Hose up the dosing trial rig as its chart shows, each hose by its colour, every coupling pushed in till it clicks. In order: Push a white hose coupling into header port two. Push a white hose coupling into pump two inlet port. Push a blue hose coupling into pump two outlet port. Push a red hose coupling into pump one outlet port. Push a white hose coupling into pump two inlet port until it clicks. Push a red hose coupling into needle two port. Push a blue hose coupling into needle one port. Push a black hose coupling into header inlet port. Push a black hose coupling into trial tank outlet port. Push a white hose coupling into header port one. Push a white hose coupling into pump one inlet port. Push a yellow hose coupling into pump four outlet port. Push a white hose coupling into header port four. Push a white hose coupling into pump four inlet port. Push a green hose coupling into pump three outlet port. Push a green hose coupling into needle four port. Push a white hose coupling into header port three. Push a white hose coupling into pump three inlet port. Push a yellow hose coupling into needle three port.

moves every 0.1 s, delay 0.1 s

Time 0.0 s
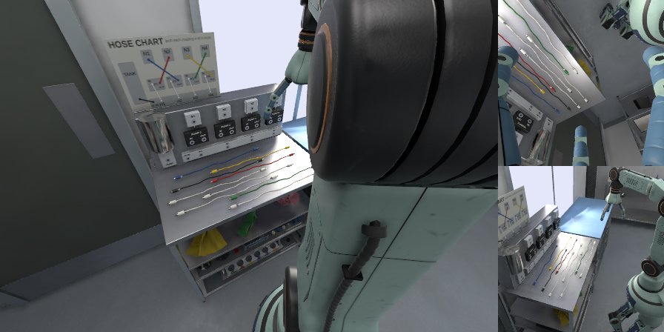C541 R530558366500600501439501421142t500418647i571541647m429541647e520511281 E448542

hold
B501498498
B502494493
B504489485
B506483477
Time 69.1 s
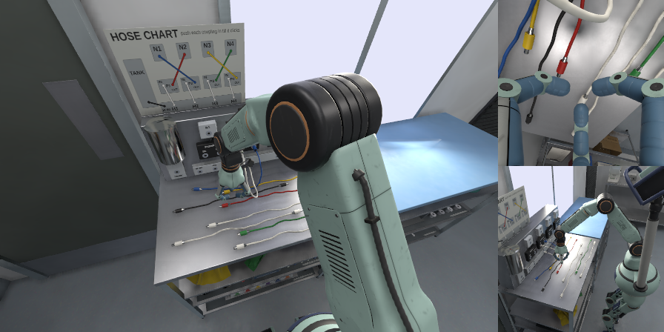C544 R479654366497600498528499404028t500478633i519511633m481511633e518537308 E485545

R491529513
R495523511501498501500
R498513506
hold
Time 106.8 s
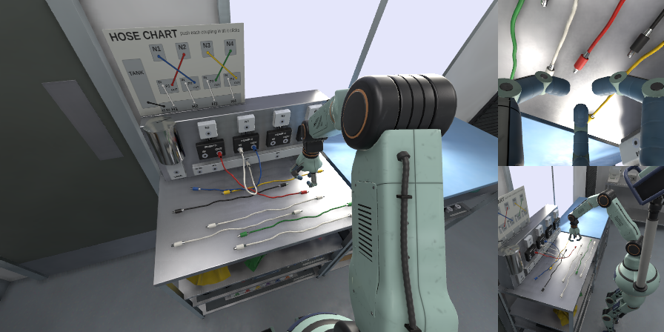C544 R558652386511599502477500597029t500478633i519511633m480511633e548537316 E485545

hold
R496511500500501500500
R492524500
R490533501500502500500
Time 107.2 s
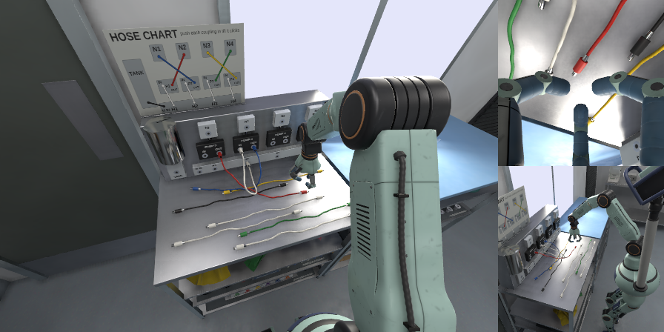C544 R556657386511599502477500597029t500478633i519511633m480511633e547539318 E485545

R490536501
R492534501500501501500
R494530501501501501500
R497523500501501500500
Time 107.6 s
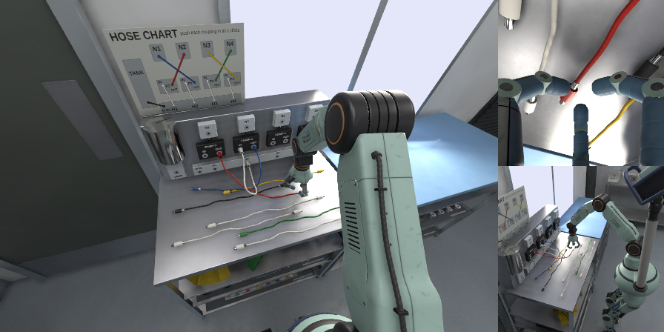C544 R553672386510599502480500598029t500478633i519511633m480511633e546547325 E485545

R499517500
R500509500
Ri500501501
hold
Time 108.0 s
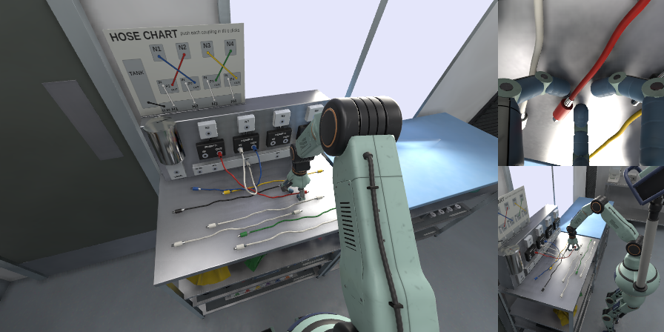C544 R552676387510599502480500598027t500478632i518510631m480511633e546549327 E485545

Ri501501502
Rt500505500i498499502m505497499
Ri497499502m505497500
hold
Rt500503500i497499502m504498500
Rt500503501i498499502m505497500
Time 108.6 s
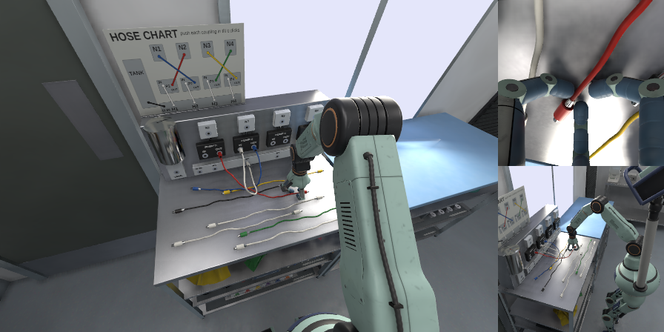C544 R552676387510599502480500598018t500483632i515509631m485509633e546549327 E485545

Rt500503501i498499502
Rt500504501i498498502m505497500
Rt500504500i497498501m505497499
Rt500504500i497498501m505497499
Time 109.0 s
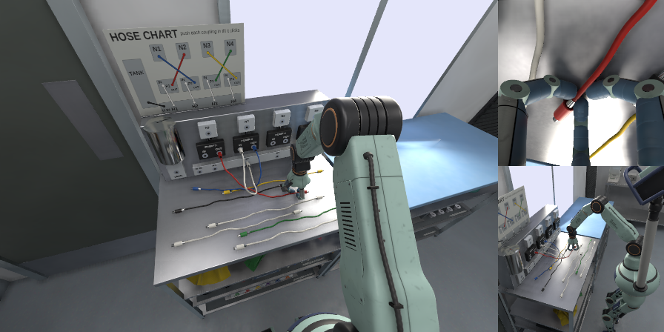C544 R552676387510599502480500598011t500487633i512507632m489506634e546549327 E485545

Rt500500499i496498501m505497499
Ri500500501m506496499
Ri501500500
Rt500501500m505496499
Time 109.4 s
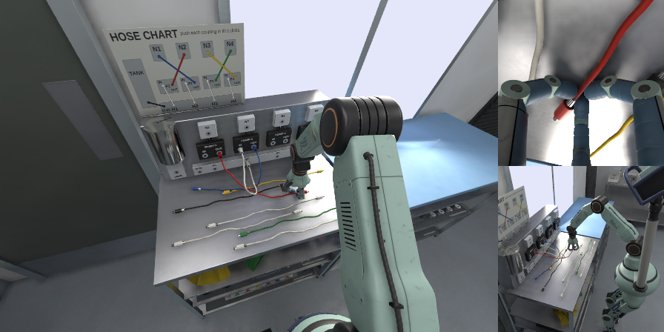C544 R552675387510599503480500598007t500486633i511506632m493505633e546549327 E485545

Rt500501500m505496499
Ri500500501m501498499
Rt500503498i497498498m504497496
Rt500506497i494496496m507495494
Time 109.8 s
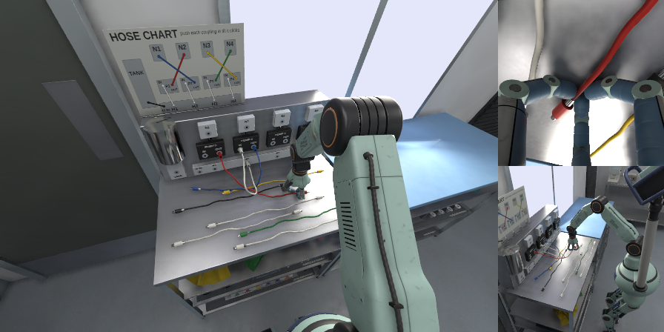C544 R552676387510599503480500598007t500486633i511507632m494504633e546549327 E485545

Rt500507496i493495495m509494493
hold
Rm508494494
R500501500
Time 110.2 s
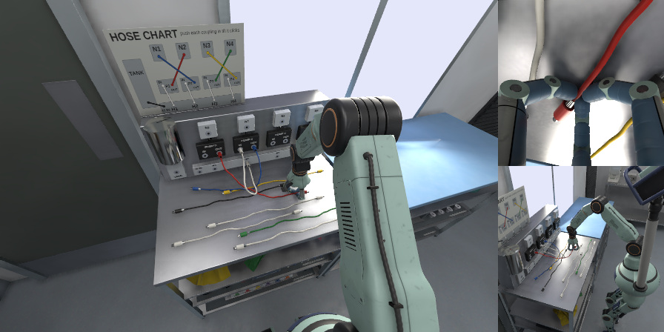C544 R552676386510599502480500598003t500487632i508505630m496504632e546549327 E485545

R500498500
R500494499
R500486494t500505498i496497498m506495495
R499480486t500503498i499499499m504496497
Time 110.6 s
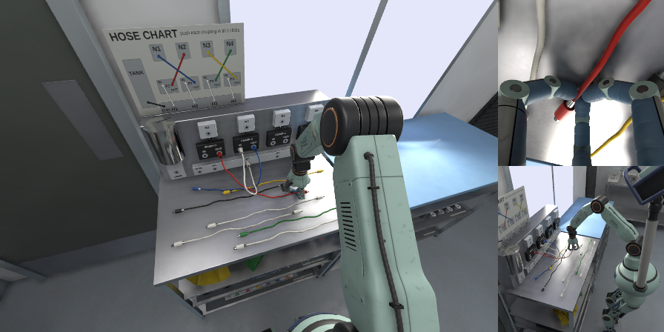C544 R552673385510599502480500598004t500487632i508505630m496504632e546547325 E485545

R494478474t500503499i499499500m503496498
R487479464
R478483456m504496497
R471489451t500504498i498498498m505495496
